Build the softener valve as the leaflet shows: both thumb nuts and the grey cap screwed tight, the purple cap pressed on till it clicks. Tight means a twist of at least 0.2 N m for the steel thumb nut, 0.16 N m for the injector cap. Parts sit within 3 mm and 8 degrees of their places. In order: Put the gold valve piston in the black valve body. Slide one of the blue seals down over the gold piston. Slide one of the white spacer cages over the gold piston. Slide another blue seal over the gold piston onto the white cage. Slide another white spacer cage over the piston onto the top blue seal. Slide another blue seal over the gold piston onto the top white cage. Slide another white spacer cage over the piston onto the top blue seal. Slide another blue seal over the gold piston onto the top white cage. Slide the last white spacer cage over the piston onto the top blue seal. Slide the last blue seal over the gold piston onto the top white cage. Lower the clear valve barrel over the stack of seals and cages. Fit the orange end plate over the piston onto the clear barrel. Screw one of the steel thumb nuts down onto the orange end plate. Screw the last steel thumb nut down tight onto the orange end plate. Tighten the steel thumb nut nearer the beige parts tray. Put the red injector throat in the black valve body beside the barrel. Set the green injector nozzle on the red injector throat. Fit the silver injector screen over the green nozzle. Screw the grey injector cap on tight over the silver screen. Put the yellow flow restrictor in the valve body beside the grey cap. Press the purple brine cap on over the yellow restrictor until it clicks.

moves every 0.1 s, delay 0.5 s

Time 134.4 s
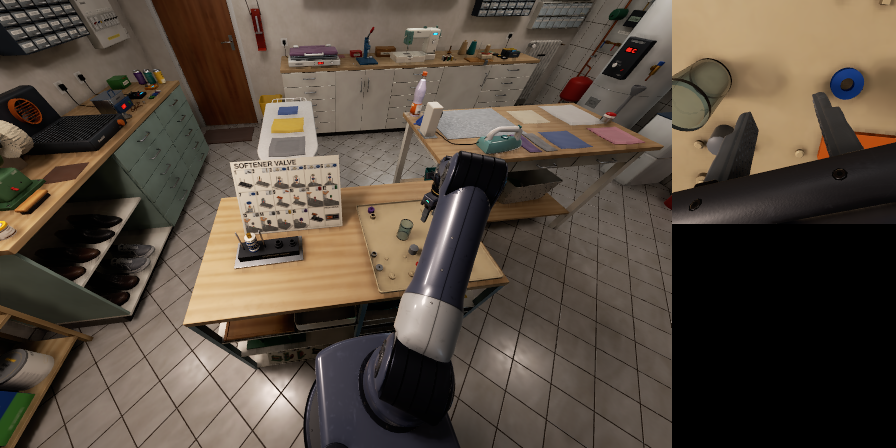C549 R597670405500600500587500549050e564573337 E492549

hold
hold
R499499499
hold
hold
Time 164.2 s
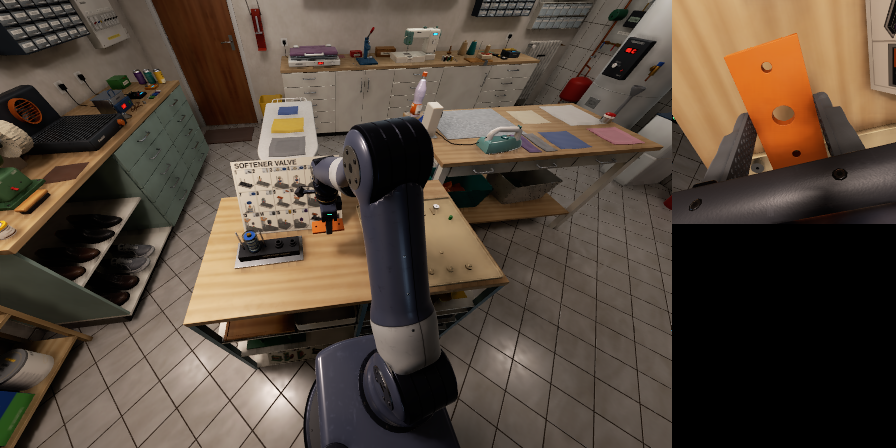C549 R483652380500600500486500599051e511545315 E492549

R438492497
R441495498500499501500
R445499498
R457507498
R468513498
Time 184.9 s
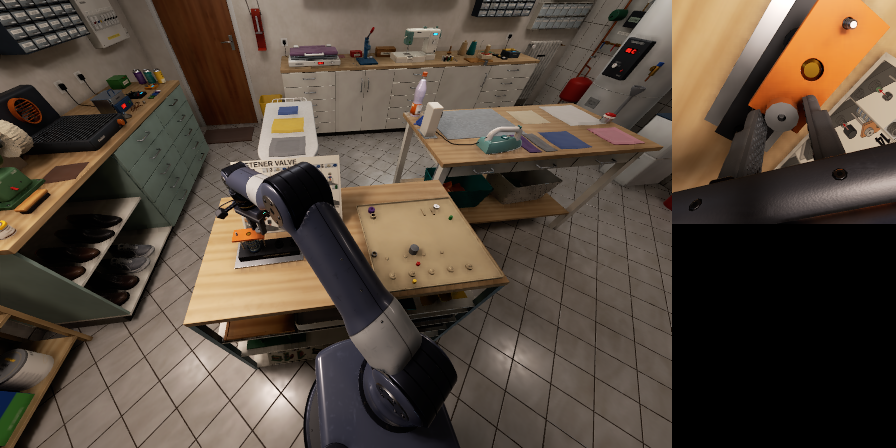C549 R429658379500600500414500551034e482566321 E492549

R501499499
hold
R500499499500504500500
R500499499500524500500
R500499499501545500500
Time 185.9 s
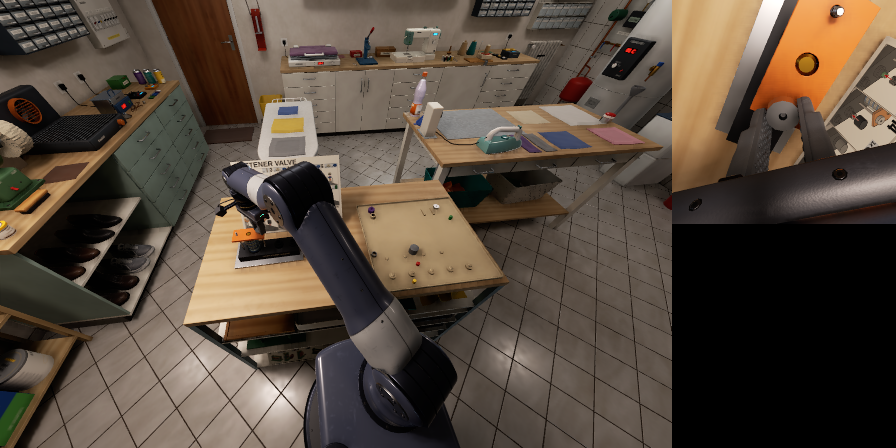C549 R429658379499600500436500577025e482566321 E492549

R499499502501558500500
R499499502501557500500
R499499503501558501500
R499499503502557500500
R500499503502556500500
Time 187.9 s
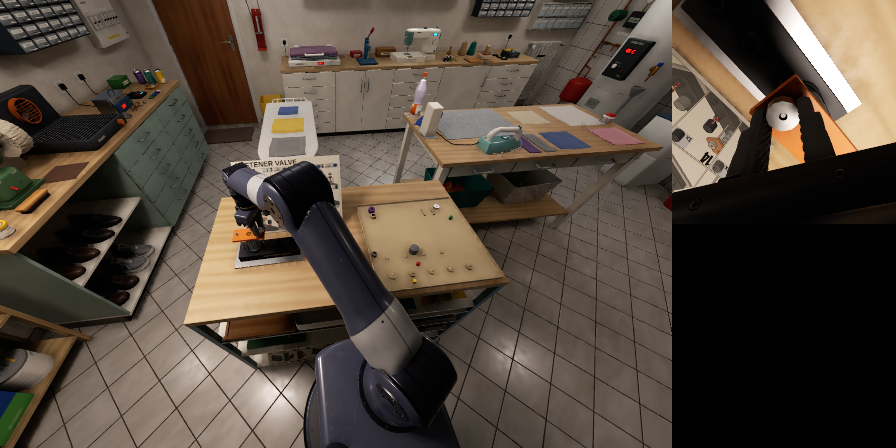C549 R429658379498600500457499410025e482566321 E492549

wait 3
R501499500500500500515
R501499500500500500509
hold
hold
R502499499500499500500
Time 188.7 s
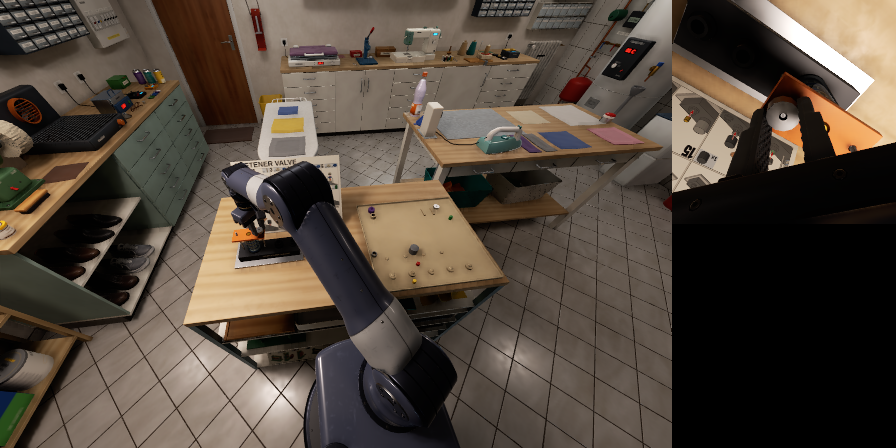C549 R429658379498600500448499415025e482566321 E492549

R502499499500481499500
R503499499500458500500
R502499499500446500500
R502499499500444500500
R501499499500443500500
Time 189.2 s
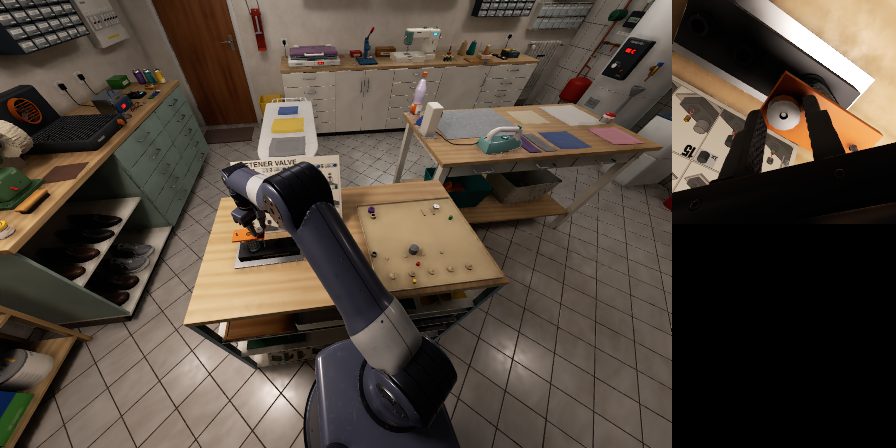C549 R429658379499600500448499414034e482566321 E492549

R501499499500444501500
R501499499500444501500
R501499499500444500500
R501499499500444500500
R501499499500444500500
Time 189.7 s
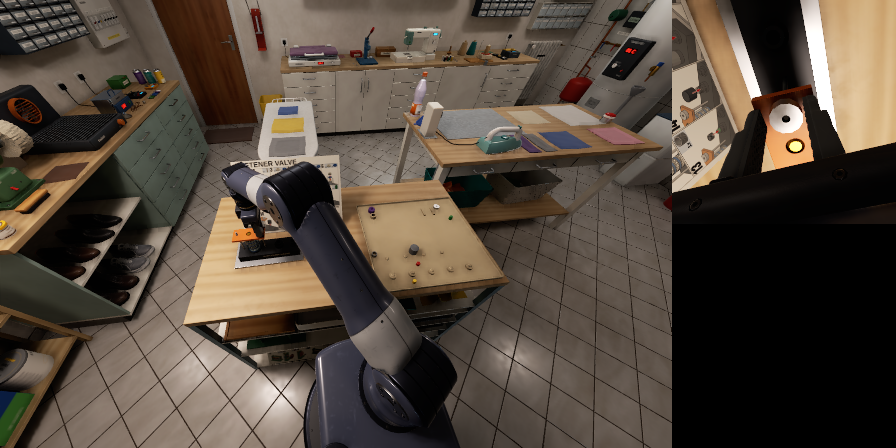C549 R429658379500600500540500408034e482566321 E492549

R501499500500444500500
R501499499500443500500
R501499499500444500500
R501499499500444501500
R501499499500444501500
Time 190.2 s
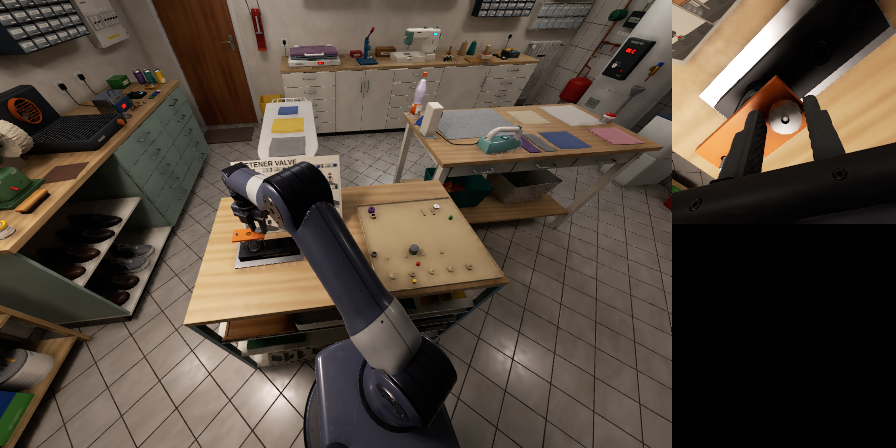C549 R429658379499600500599501490034e482566321 E492549

R501499499500445500500
R501499499500445500500
R501499499500444500500
R501499499500444500500
R501499499500444500500
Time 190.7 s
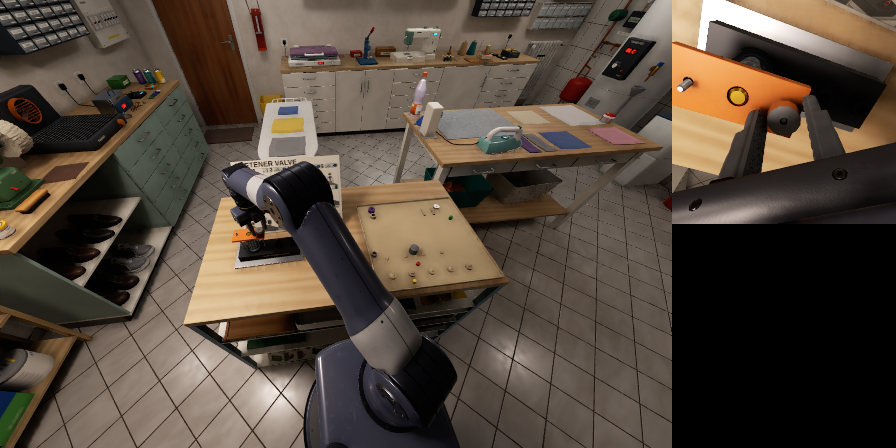C549 R429658379499600500555501584034e482566321 E492549

R501499499500444500500
R501499500500445501500
R501499499500463501500
R502499499500486500500
hold
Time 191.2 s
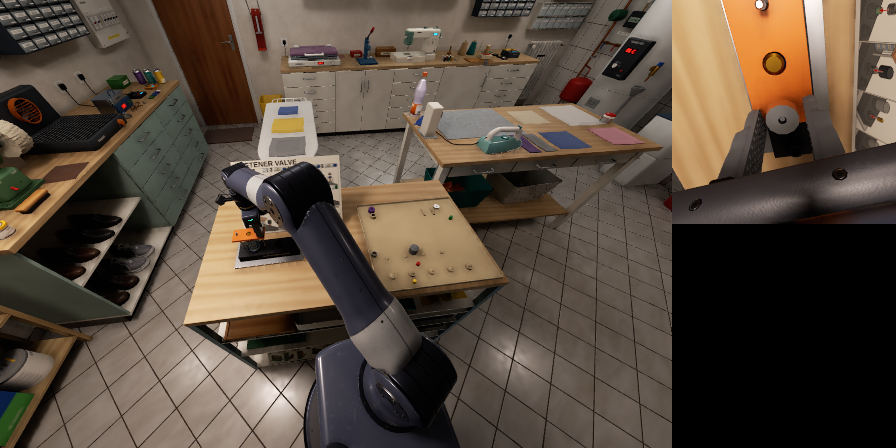C549 R429658379499600500454500589034e482566321 E492549

hold
R501499499501500500480
hold
hold
hold
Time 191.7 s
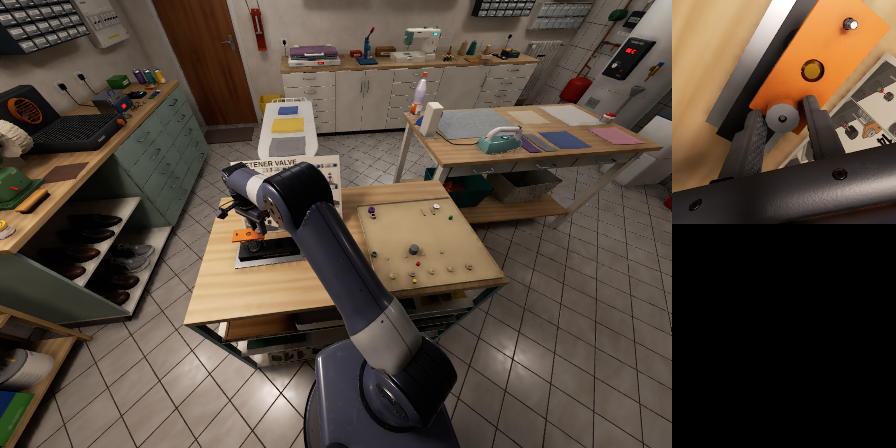C549 R429658379499600500414500551034e482566321 E492549

R500499500500509501500
R500499500500531501500
R500499500500549500500
R500499500500557500500
R500499500500558500500
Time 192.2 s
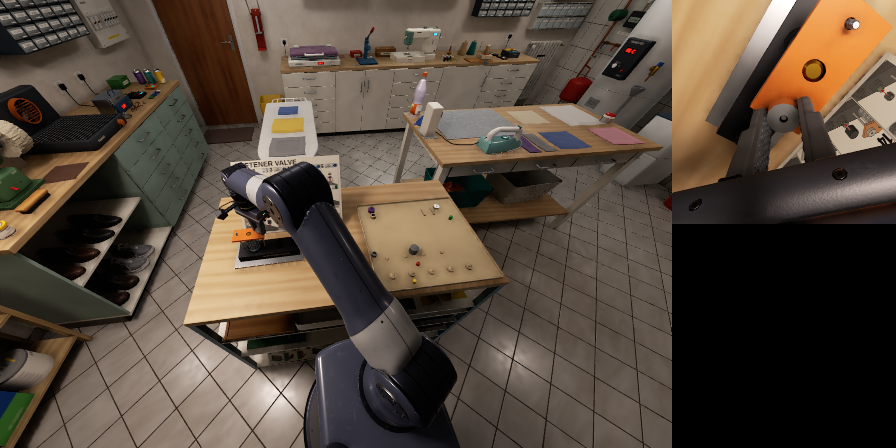C549 R429658379500600500414500551025e482566321 E492549

R500499500500556500500
R500499500500557500500
R500499501500557500500
R500499501500557500500
R500499501501558500500
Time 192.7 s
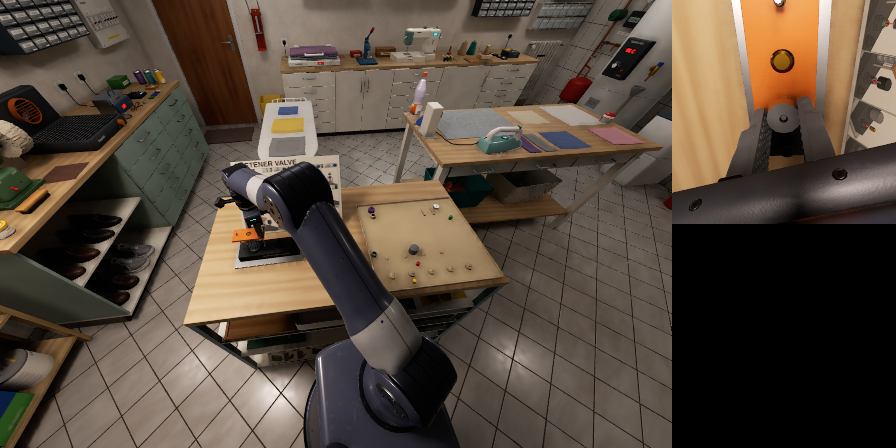C549 R429658379499600500482500598025e482566321 E492549

R500499501501558500500
R500499501501556500500
R500499501501557500500
R500499501501557499500
R500499501500557499500
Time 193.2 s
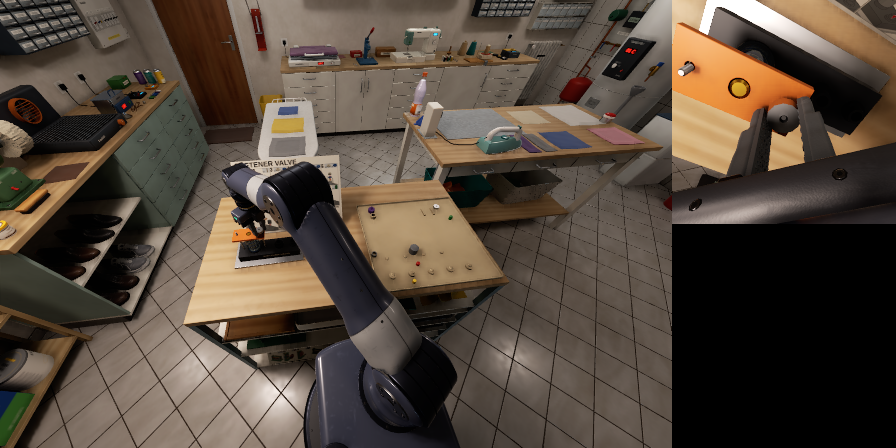C549 R429658378499600500578501563025e482566321 E492549

R501499501500557500500
R501499501501557500500
R501499501501557499500
R501499501500557499500
R501499501500557500500
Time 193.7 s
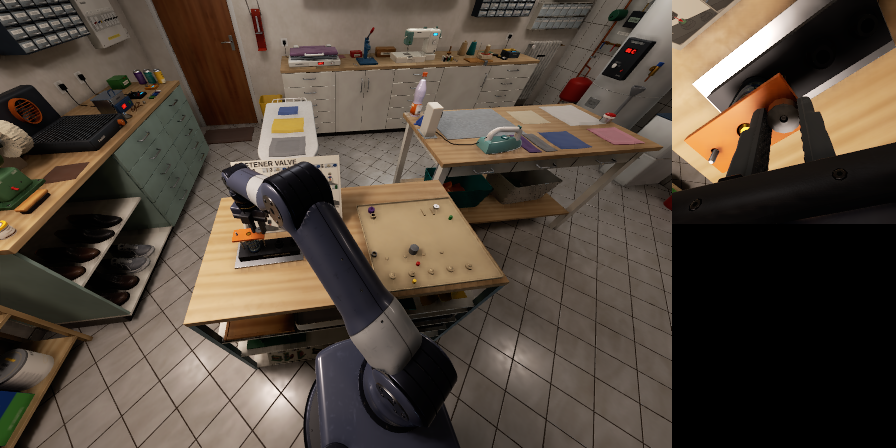C549 R429658378499600499593500463025e482566321 E492549

R501499501500557500500
R501499501500556500500
R501499500500547500500
R501499500500526500500
R501499500500509500500
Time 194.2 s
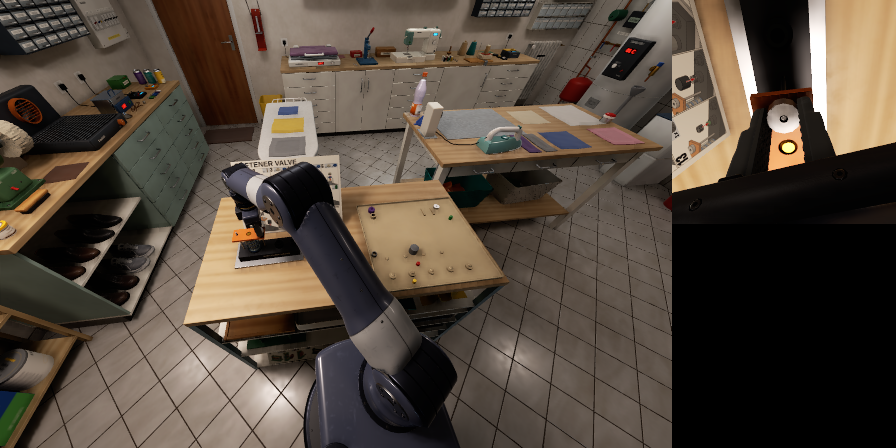C549 R429658379499600500511500401025e482566321 E492549

hold
hold
R501499500500500500514
R501499500500500500509
hold
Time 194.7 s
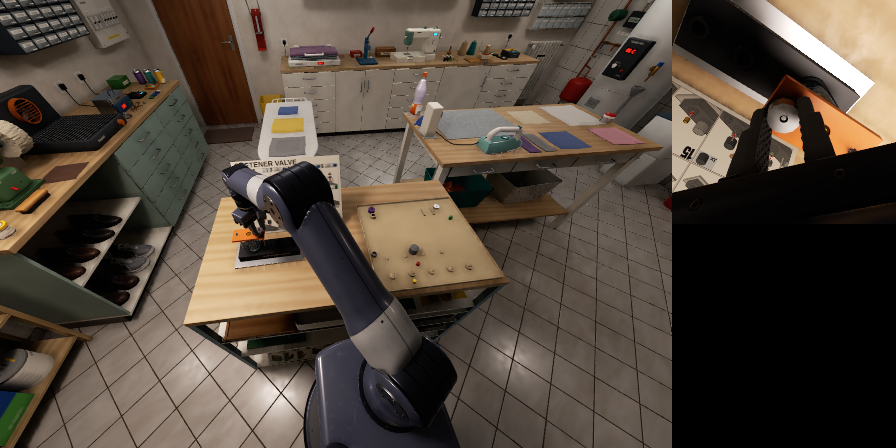C549 R429658379499600500448499415025e482566321 E492549

hold
R501499499500491500500
R501499499500469500500
R501499499500451500500
R501499499500445500500
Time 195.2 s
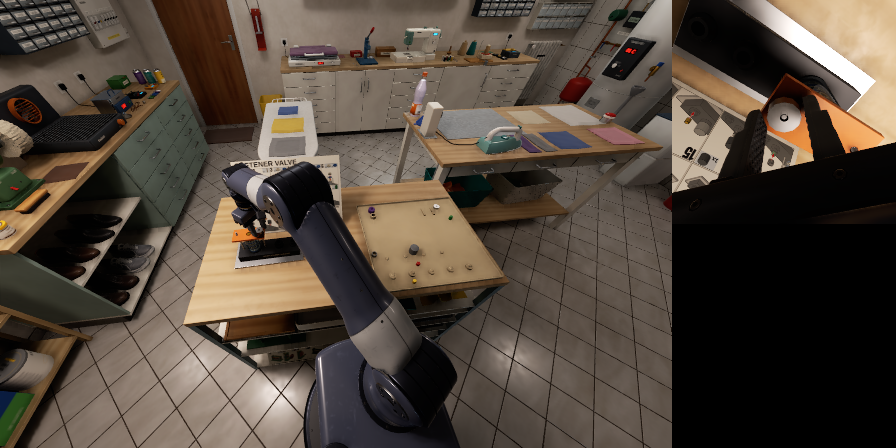C549 R429658379499600500447499415034e482566321 E492549

R501499499500443501500
R501499499500444501500
R502499500500445500500
R501499500500444500500
R501499499500444501500
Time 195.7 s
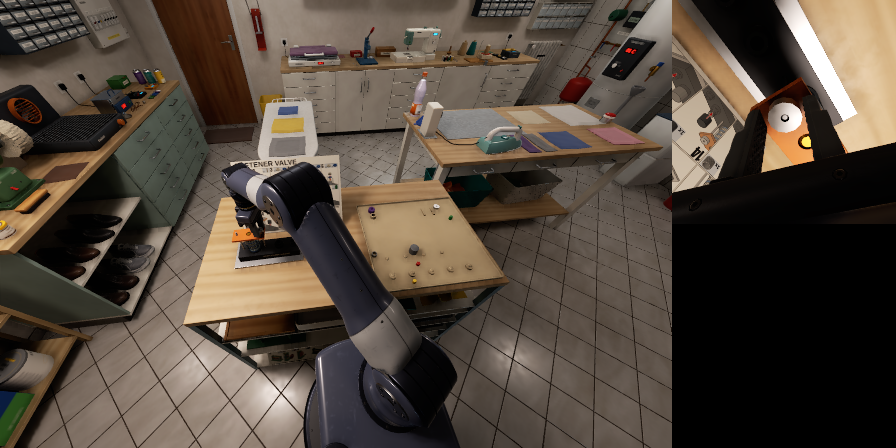C549 R429658379500600500508500400034e482566321 E492549

R501499499500443501500
R502499499500444500500
R501499499500445500500
R501499499500443500500
R501499499500444500500
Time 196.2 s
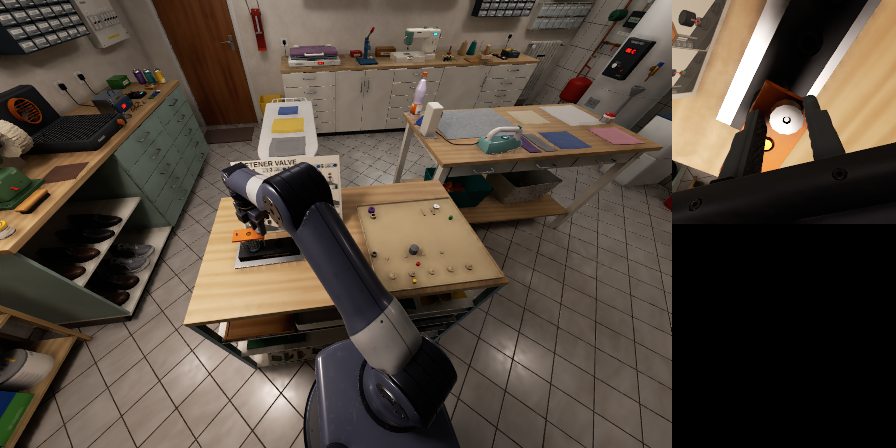C549 R429658379499600500592501460034e482566321 E492549

R501499499500445501500
R501499499500444501500
R502499499500444500500
R501499499500444500500
R501499499500444500500
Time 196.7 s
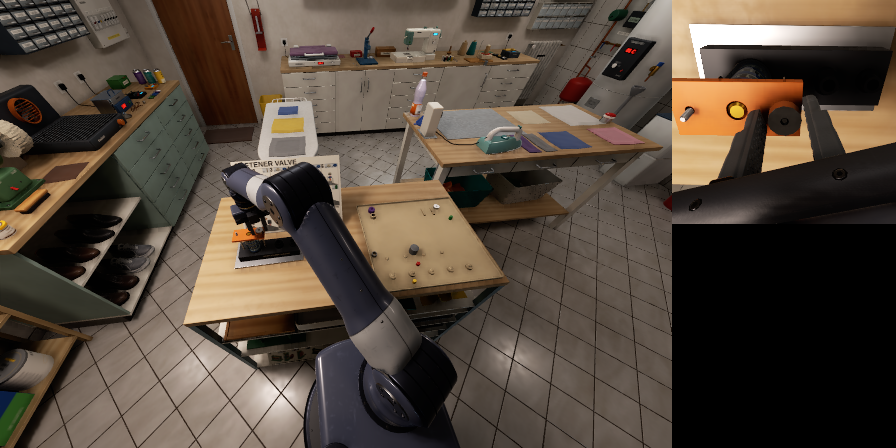C549 R429658379500600500579500561034e482566321 E492549

R501499499500443500500
R501499499500443501500
R501499500500443501500
R501498500501453500500
R501499499500475500500
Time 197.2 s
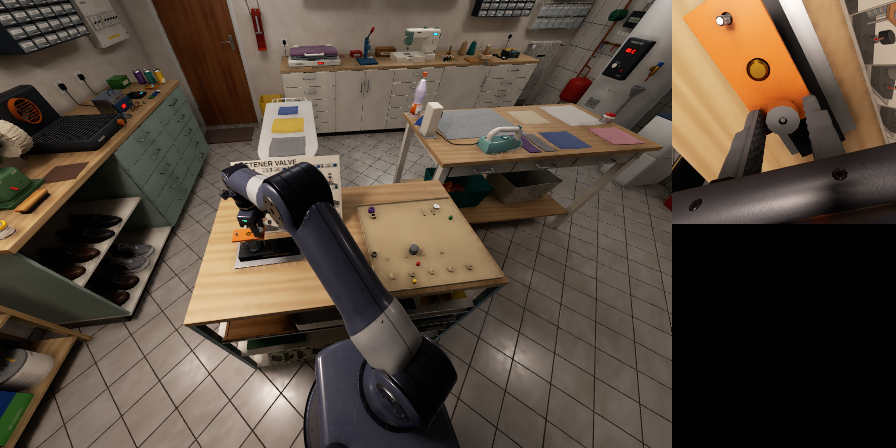C549 R429658379499600500485500599034e482566321 E492549

hold
hold
hold
R501499499501500500480
hold
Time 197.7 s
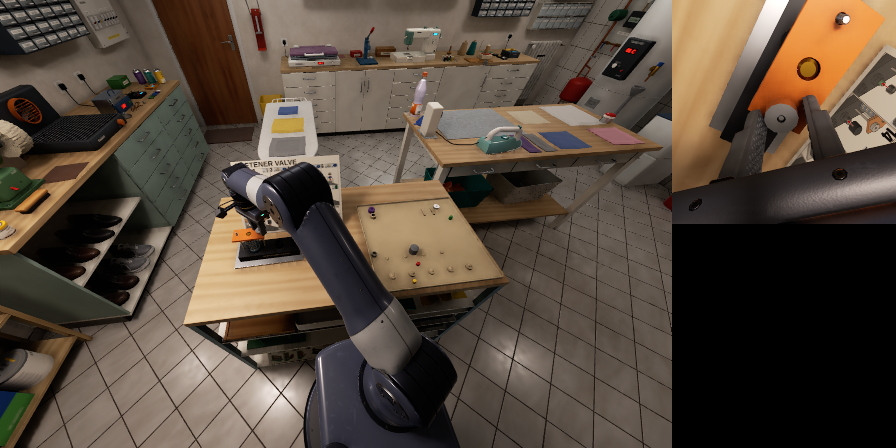C549 R429658379500600500414500552034e482566321 E492549

hold
R500498500
R500498500500509501500
R500498500500531501500
R500498500500549500500
R500498500500555500500
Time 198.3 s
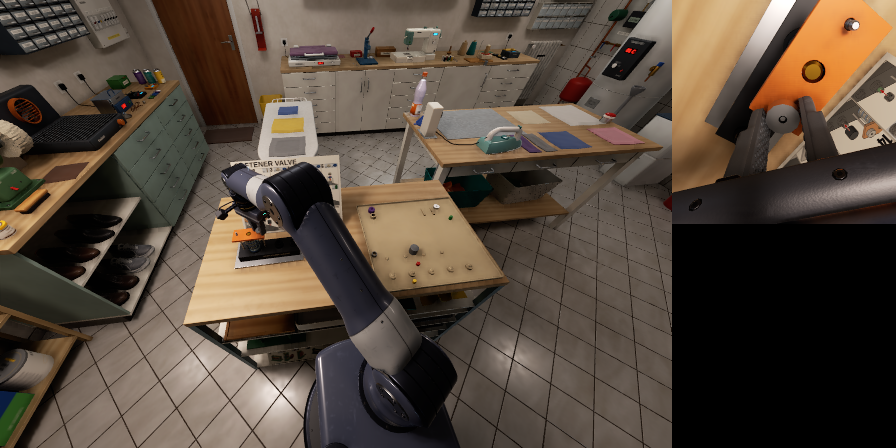C549 R429658379500600500414500551025e482566321 E492549

R500498500500558500500
R500498500500558500500
R500498500500557500500
R500499501500556500500
R500499501500557500500
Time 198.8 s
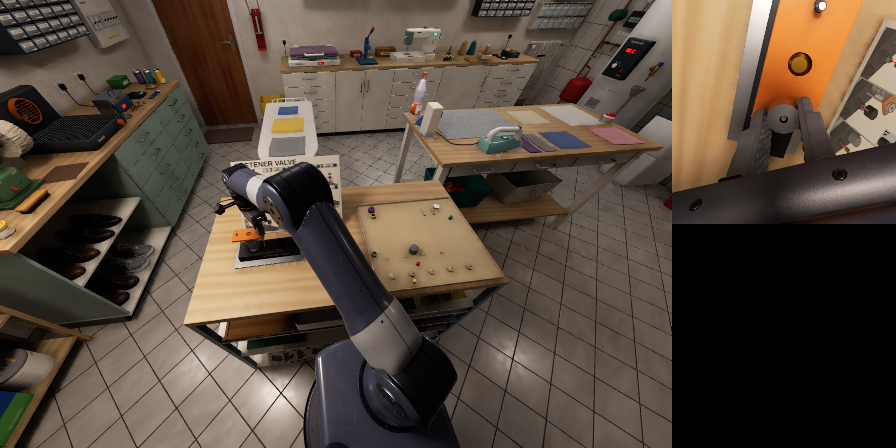C549 R429658379499600500451500587025e482566321 E492549

R500499501501556500500
R500499501501557500500
R500499501501557500500
R500499501501557500500
R500499501500556499500
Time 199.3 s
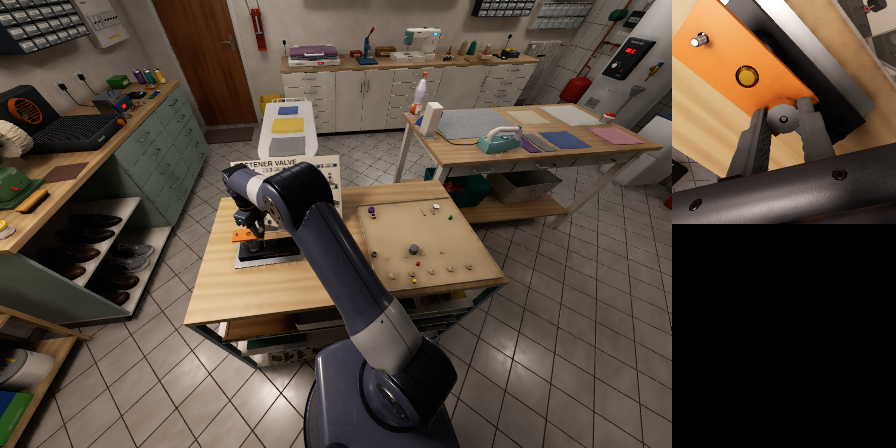C549 R429658379499600500553501585025e482566321 E492549

R500499501500557499500
R501499501501557499500
R501499501501557499500
R501499501501557500500
R501499501500557500500
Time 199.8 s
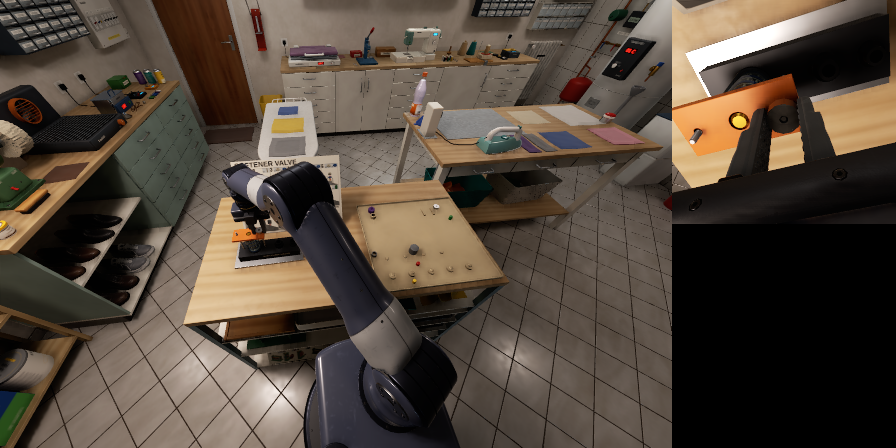C549 R429658378499600500600501493025e482566321 E492549

R501499501500558500500
R501499501500557499500
R501499501500556499500
R501499500500548500500
R501499500501526500500
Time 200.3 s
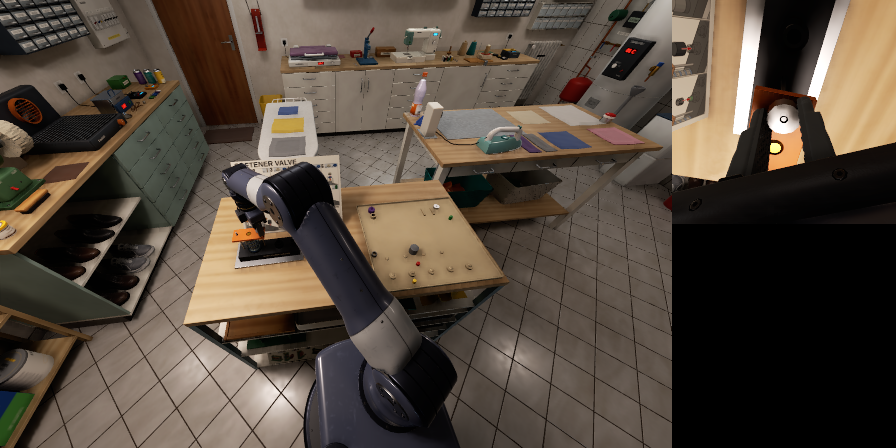C549 R429658378499600500542500409025e482566321 E492549

hold
hold
R501499500501500500515
R501499500501500500509
R501499500
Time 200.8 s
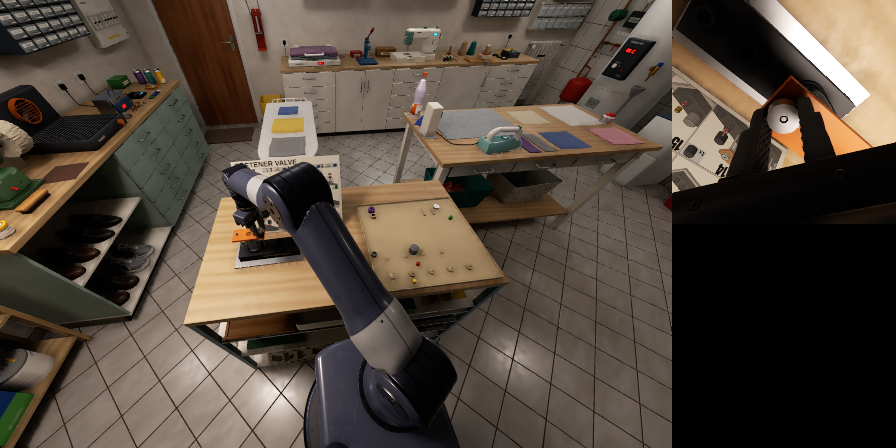C549 R429659379499600500450499413025e482566321 E492549

R501499499500500500500
R501499499500499500500
R501499499500481500500
R501499499500458500500
R501499499500447500500
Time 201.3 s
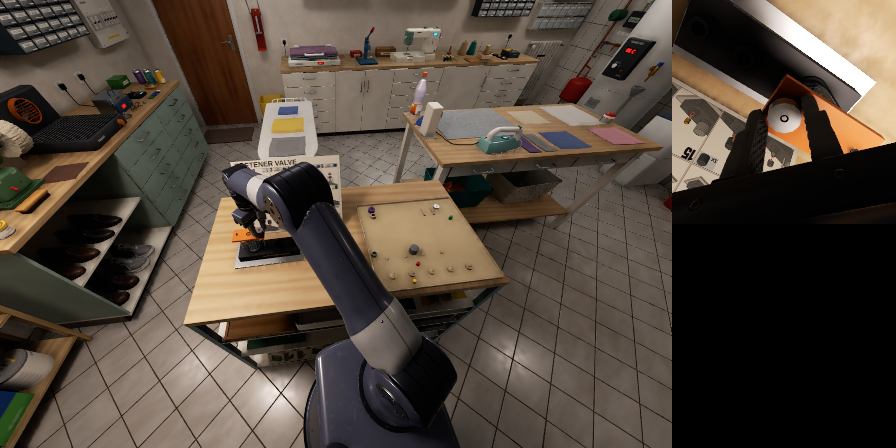C549 R429659379499600500448500415034e482566321 E492549

R501499499500445501500
R501499499500444501500
R502498500500443500500
R501499499500444500500
R501499499500444500500
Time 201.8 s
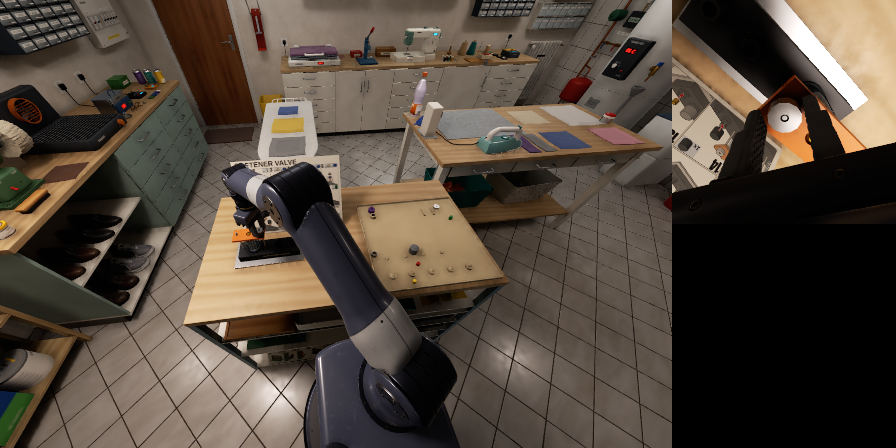C549 R429658379500600500487500401034e482566321 E492549

R501499499500443500500
R501499499500444500500
R501499499500444501500
R501499499500445501500
R502499500500444500500
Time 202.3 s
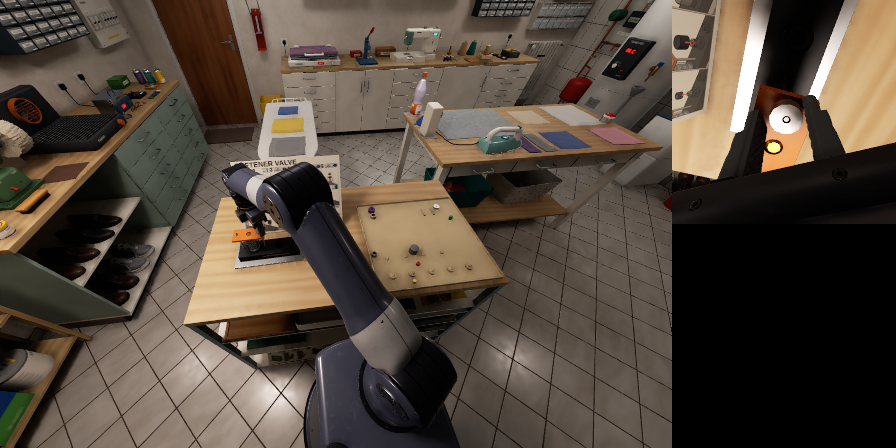C549 R429658379499600500581501441034e482566321 E492549

R501499499500444500500
R501499499500443500500
R501499499500444500500
R501499499500444500500
R501499499500445500500
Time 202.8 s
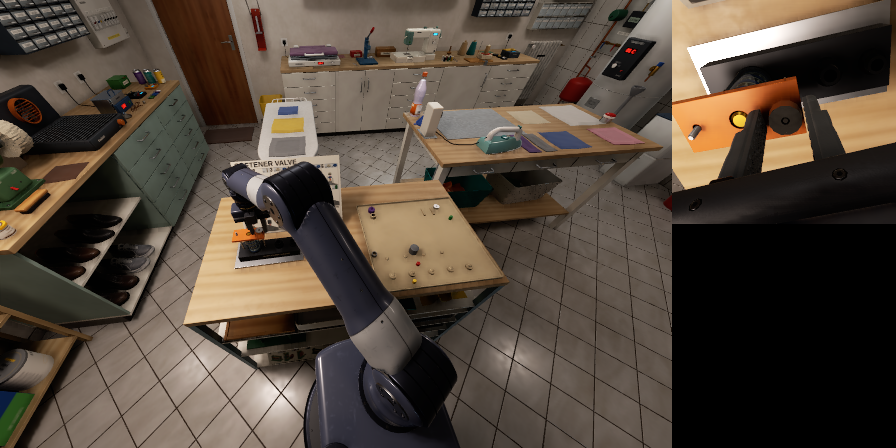C549 R429658379499600500591501542034e482566321 E492549

R501499499500444500500
R501499499500444500500
R501499499500444501500
R502499500500447501500
R502499500500463500500
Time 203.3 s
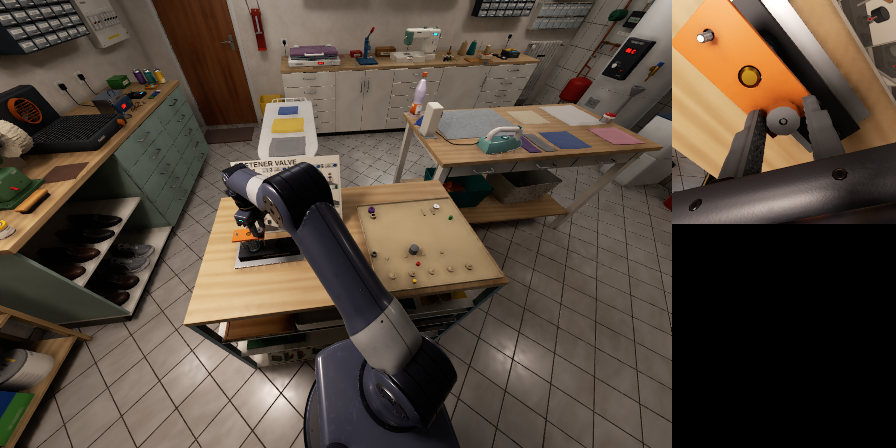C549 R429658379499600500506500600034e482566321 E492549

R501499499500486500500
hold
hold
R501499499500500500480
hold
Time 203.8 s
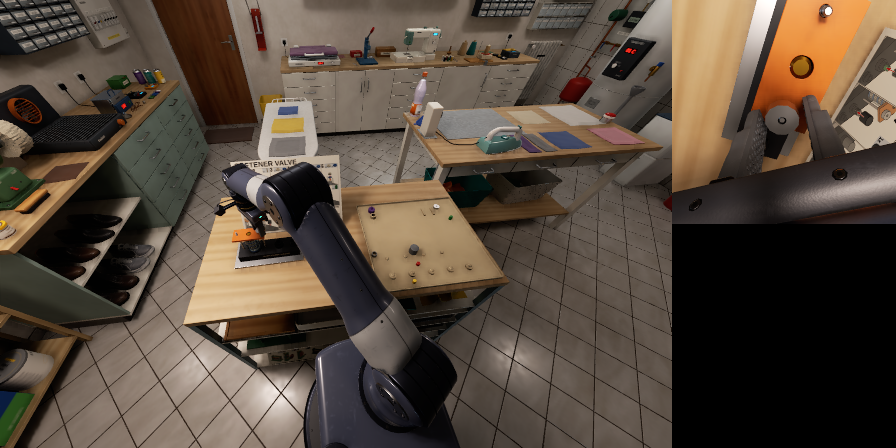C549 R429658379499600500418500557034e482566321 E492549

hold
hold
R500499500501502501500
R500499500501519500500
R500499500501541500500
